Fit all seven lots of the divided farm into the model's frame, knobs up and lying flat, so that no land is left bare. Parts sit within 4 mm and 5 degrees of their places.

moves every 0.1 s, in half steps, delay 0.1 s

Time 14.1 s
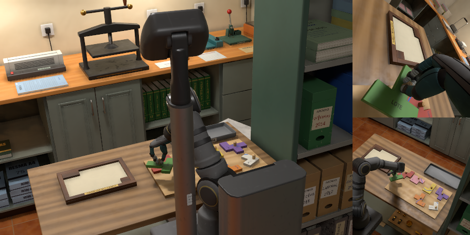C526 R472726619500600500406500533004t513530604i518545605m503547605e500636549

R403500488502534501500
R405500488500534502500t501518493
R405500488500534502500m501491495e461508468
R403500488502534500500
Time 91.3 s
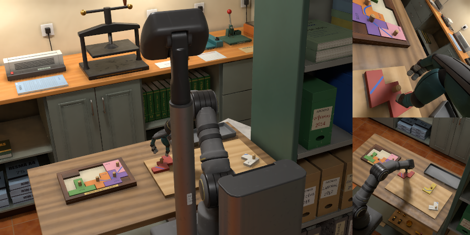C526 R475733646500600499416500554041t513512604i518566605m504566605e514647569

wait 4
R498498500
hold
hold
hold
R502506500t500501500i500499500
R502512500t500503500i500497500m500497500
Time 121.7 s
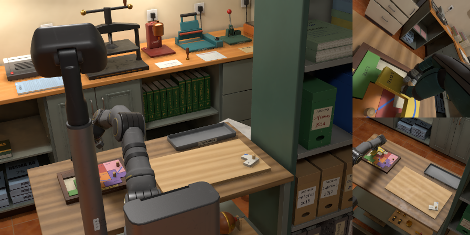C526 R399728620501600505400501496007t512529604i518548605m503549605e458656556

R444500481500478500500
R442512479
R446526482
R462536487
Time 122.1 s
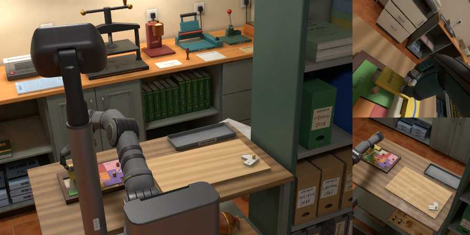C526 R389729617500600505401501483007t512529604i518548605m503549605e453662557

R482538492
R495526497
hold
hold
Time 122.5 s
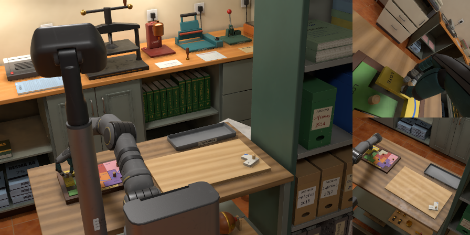C526 R386735616500600504401501483007t512529604i518548605m503549605e450665558

hold
R502502501500500502500
R502504501502500501500
R504506499
R504506499502500501500
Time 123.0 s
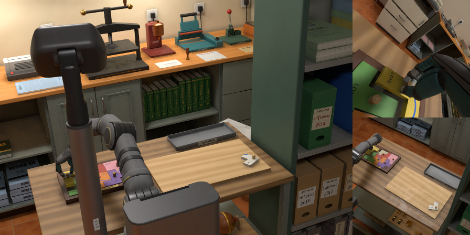C526 R386736616500600505401500483007t512529604i518548605m503549605e451665558

R504506499
R504506499
R502506500
R502506500
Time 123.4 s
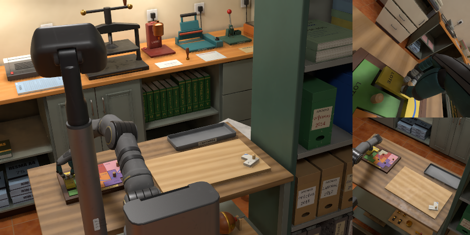C526 R386737616499600506401500483007t512529604i518548605m503549605e451665558

R502504500502500500500
R502502500t501505499
hold
hold
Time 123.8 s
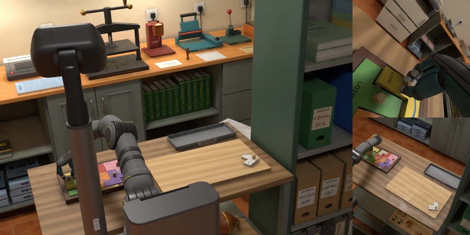C526 R386738616499600507401500483006t512529604i518548605m503549605e451665558

hold
R502502500
R502506500
R504506499
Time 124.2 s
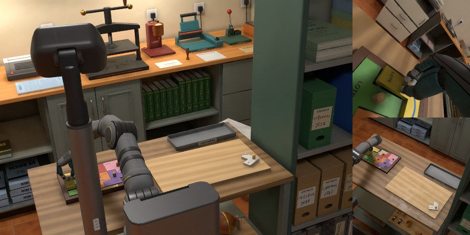C526 R386738616499600507401500483006t513529605i518548605m503549605e451665558

R504506499
hold
R502502500
R500504502
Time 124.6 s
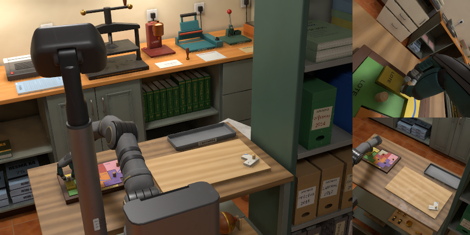C526 R387740615499600507401500483006t513529605i518548605m503549605e452665558

R500504502
R500506502
R502506500
hold
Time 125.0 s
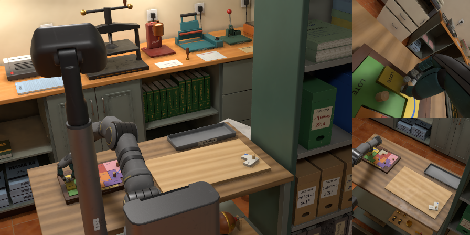C526 R387740616499600507401500483006t513529605i518548605m503549605e451666559

hold
hold
hold
R500502500500498498500
R498502500498498499500
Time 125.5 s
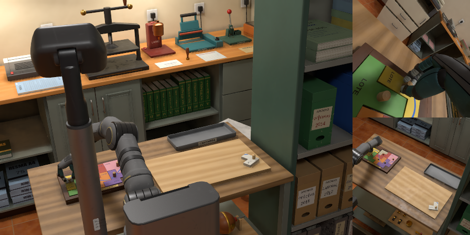C526 R387741616499600507401500483006t513529605i518548605m503549605e452666559

R498504500497496497500
R498504500
R500502500498498499500
hold
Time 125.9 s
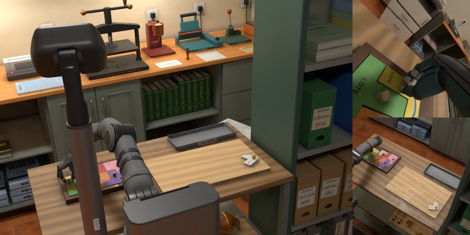C526 R386742616501600505402502481006t513529605i518548605m503549605e450668559

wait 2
Rt500503499m500498499
Rt500501500i500499500m500499500
Rt500499500i500501500m500501500
Rt500499500i500502500m500502500
Rt500498500i500503500m500502500
Rt500497500i500503500m500503500
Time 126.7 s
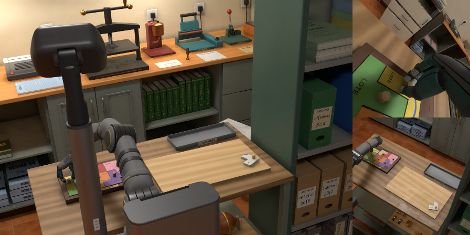C526 R386742615501600505402502481009t513528605i518549605m503550605e450668559

Rt500494500i500507500m500506500
Rt500492500i500509500m500508500
hold
Rm500504500
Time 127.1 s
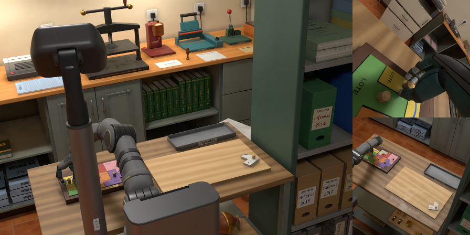C526 R386742615501600505402502481023t513521605i518557605m503557605e450668559

hold
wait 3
R502484500
R502468500
R502446500500504500500
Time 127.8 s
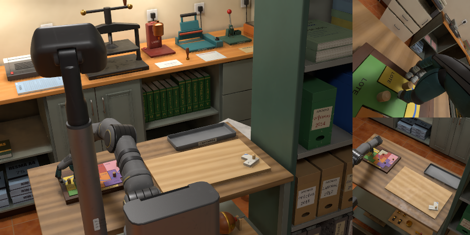C526 R386742615501600505402502481028t513519605i518559605m503560605e450668559

R504434501500512500500
R519438502498524500500e511446477
R536452506496534501500e518440473
R551472508496540501500e526442473
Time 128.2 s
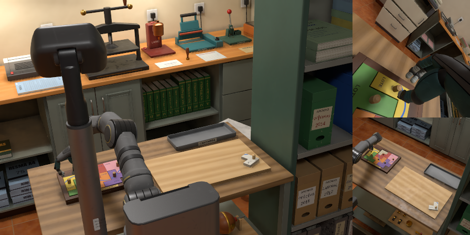C526 R387732615501600504401502487028t513519605i518559605m503560605e451661557

R560484510496542501500
R562494510496542501500
R562496510498542500500
R562498508499542502500
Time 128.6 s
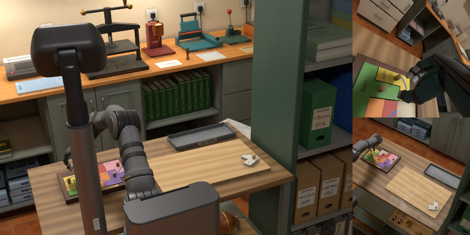C526 R396728617501600502401501511028t513519605i518559605m503560605e456652552

R562498510499542502500
R553498508499536502500
R541498507498528500500
R523498503498516500500
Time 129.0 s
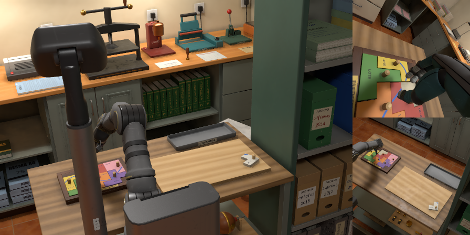C526 R406728618500600501406500535028t513519605i518559605m503560605e461646548

R513498501
hold
hold
hold
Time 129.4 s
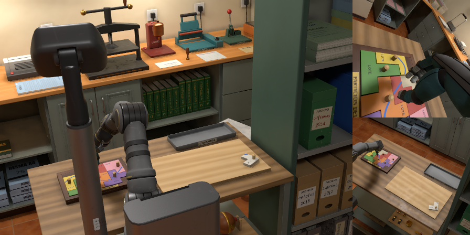C526 R409728619500600500409500542028t513519605i518559605m503560605e462645547

B500499500
B500491500
B500477500
B501462500
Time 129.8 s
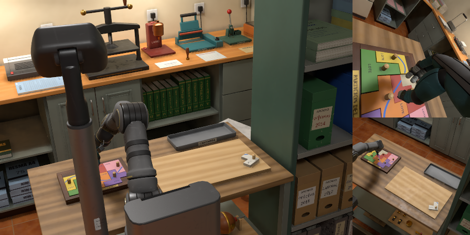C526 R411728619500600500409500541028t513519605i518559605m503560605e463645548

B501451500
B501446500
B501447500
B501453500
